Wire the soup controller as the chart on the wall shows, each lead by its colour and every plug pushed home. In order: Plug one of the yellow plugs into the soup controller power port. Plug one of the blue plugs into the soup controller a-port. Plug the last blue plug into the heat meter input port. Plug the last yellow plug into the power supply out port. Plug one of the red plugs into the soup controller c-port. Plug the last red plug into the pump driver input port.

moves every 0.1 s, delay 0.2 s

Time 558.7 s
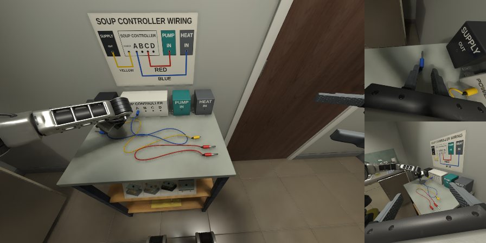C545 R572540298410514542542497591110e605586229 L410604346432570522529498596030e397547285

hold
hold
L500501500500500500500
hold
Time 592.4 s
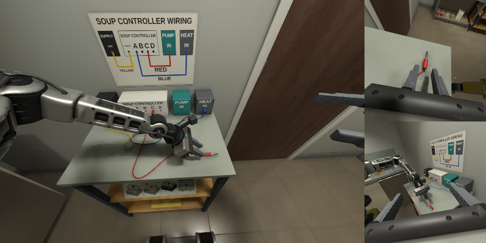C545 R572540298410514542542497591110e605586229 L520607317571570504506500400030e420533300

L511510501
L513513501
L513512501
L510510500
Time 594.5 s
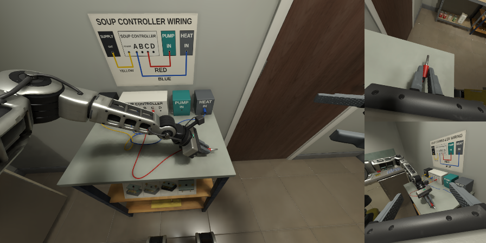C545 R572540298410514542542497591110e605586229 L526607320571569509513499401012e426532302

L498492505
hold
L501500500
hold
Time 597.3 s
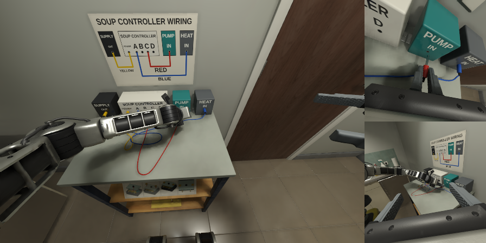C545 R572540298410514542542497591110e605586229 L500605367519567572594468505013e425560295

L500500500
hold
L500500503499499500500
L500500506
L500500507
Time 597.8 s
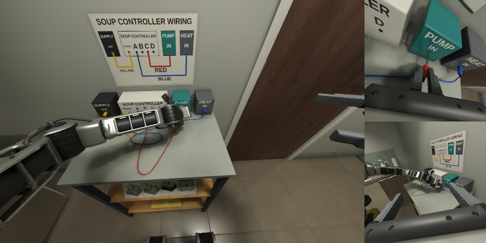C545 R572540298410514542542497591110e605586229 L500605368518567572594467507013e426561295

L500500508
L500500509
L500500510
L499499513
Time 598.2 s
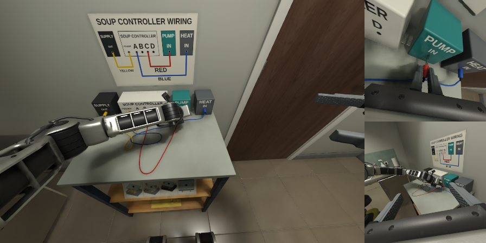C545 R572540298410514542542497591110e605586229 L499605371518568571594467508013e427560296

L499499514
L498499515
L498499514
L498499515501499500500
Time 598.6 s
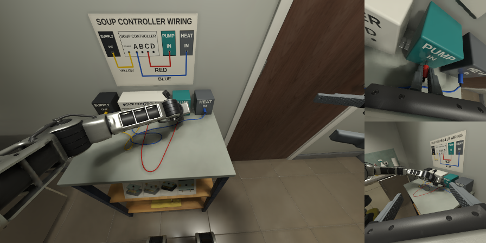C544 R572540298410514542542497591110e605586229 L499605375518568571594467508013e430559297

L498499512
hold
L498499507
L499499502
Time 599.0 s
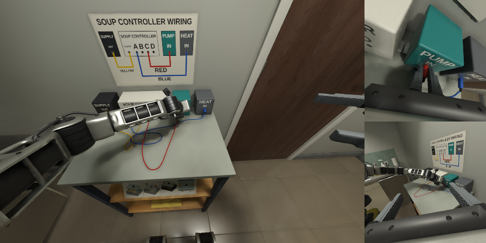C544 R572540298410514542542497591110e605586230 L499605378518569570594467508013e432559298

L499499497
hold
L499499497
hold
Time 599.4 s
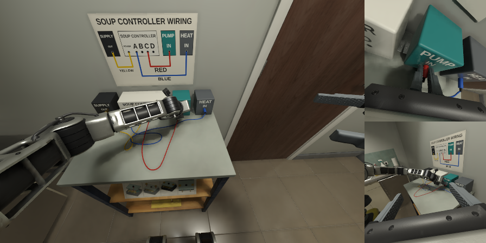C545 R572540298410514542542497591110e605586229 L499605377518568571594467508013e431559297

hold
L499500497500500500518
hold
hold
hold
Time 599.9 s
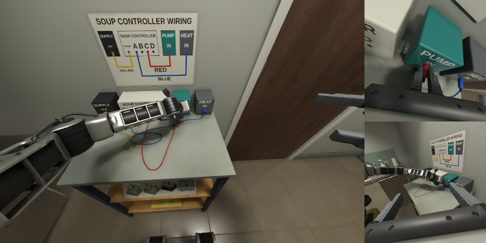C545 R572540298410514542542497591110e605586229 L499605377518568571594467508024e431559297

L499497496
L498491489
L495483481500501501500
L493478474501502502500
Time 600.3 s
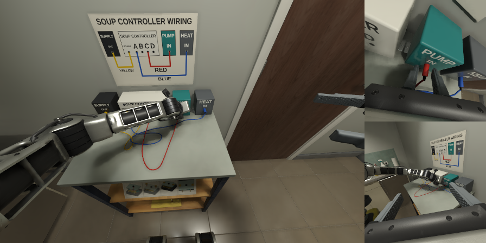C545 R572540298410514542542497591110e605586229 L499605376518568571594467508031e430559297

L490475468501504503500e474488497
L489473463501505504500e472485496
L488471461502505505500
L488471460502506505500
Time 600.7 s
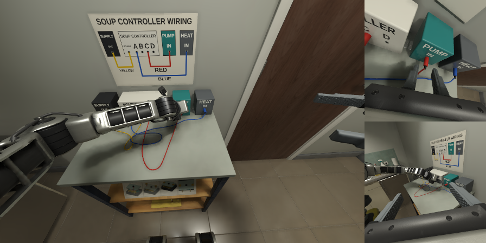C545 R572540298410514542542497591110e605586229 L496595366518567572595470504031e421556295

L489472462501506504500
L490475466501505504500
L493483476501503503500
L497493489
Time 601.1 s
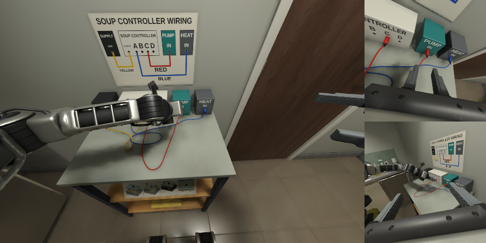C545 R572540298410514542542497591110e605586229 L491583349520566572597476495031e410550293

hold
L500500500
hold
hold
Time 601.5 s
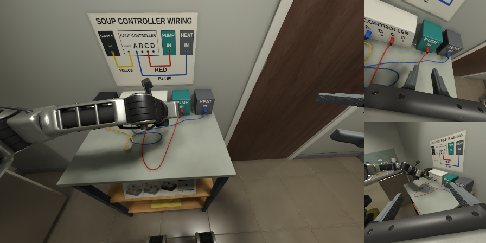C545 R572540298410514542542497591110e605586229 L489578343520566572597478493031e407548291

hold
hold
hold
hold
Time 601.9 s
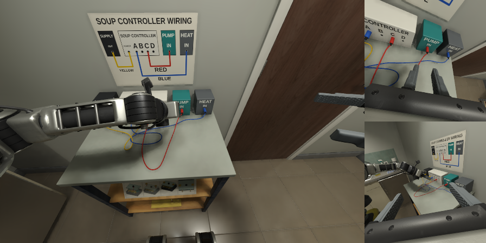C545 R572540298410514542542497591110e605586229 L489578342520566572597478493031e407548291

hold
hold
hold
hold
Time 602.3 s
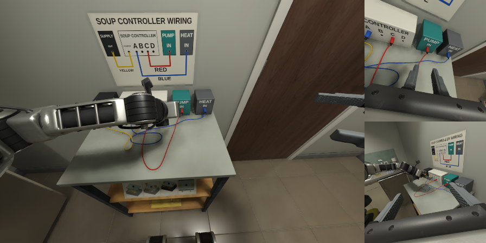C545 R572540298410514542542497591110e605586229 L489578343520566572597478493031e407548291

done
